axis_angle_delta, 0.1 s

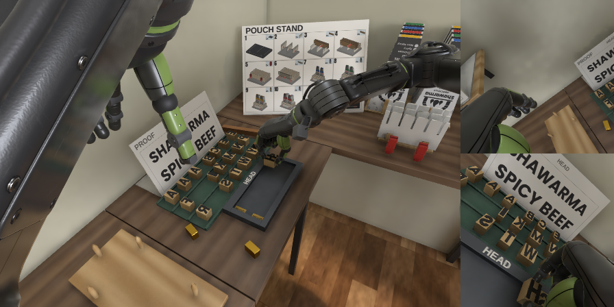R 453 -238 49, 5 0 -100, 100 0 5, 14, tips 15 27 124, 16 67 125, 7 45 63, -10 43 56, -22 41 51. L 448 115 352, 0 0 -100, -100 0 0, 96, tips 15 12 123, 21 -106 124, 4 -106 125, -13 -107 122, -28 -104 102. Base. Camera 240 256 514, 44 -63 -64, -85 -52 -7

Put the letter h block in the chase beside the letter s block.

right position: 0.0 0.0 -0.1; rotation: 0.05 0.13 -0.99 0.3; gripper: 0.0; thumb: 0.2 1.6 -0.4; index: 0.1 -1.4 -0.4; middle: 0.0 -0.1 0.1; ring: 0.0 0.0 0.0; little: 0.0 0.0 0.0
left position: 0.0 0.0 0.0; rotation: -0.99 0.11 0.02 0.1
base: 0.0 0.0 0.0
